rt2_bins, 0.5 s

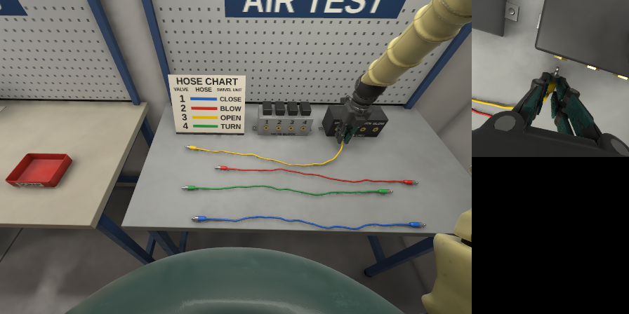R 746 -412 910, 0 0 -100, 0 -100 0, 15. Base. Camera 126 1 1523, 64 1 -77, 2 -100 0

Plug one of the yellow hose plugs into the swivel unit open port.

0 135 127 130 127 154 128 238 128 128 128
